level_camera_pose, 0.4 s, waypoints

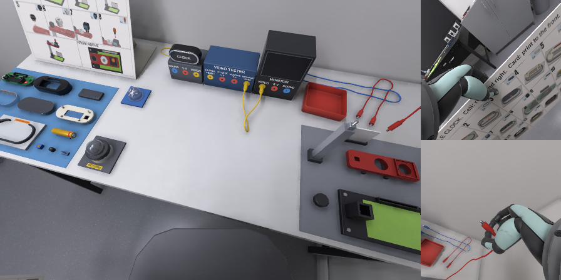R 454 -25 329, -7 99 15, 51 -9 86, 2, tips 15 28 90, 16 47 91, 5 38 53. L -632 536 -303, 1 100 0, 100 -1 -1, 0, tips 14 -38 103, 17 -48 105, 4 -47 105. Base. Head 0 49. Camera 1270, 0 88 48, 100 0 0
R613494332493599515551491586002t500500500i500500500m500500500 L342634174501600500600499499000t500500500i500500500m500500500 B500500500 E500500

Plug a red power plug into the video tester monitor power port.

R613494332493599515551491586000t501505498i501495498 L342634174501600499600499499000t501475486i500519490m500509495 B506547500
